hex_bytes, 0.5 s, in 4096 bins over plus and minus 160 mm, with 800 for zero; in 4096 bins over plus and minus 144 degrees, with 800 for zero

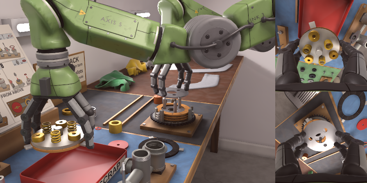R 105 260 873, -1 100 0, -80 -1 -60, 79, tips 19 -48 147, 18 47 147, -18 47 147, -18 -51 146. L -163 260 538, 0 100 0, 99 0 -17, 102, tips 18 55 148, 18 -63 148, -18 -64 147, -18 68 148. Base. Camera 391, 0 29 96, 100 1 0

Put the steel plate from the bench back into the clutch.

7A57868887FC8038077C38008008008008008008008008008008008008008008008008008004EC800800800800800800800800800800800800800800800
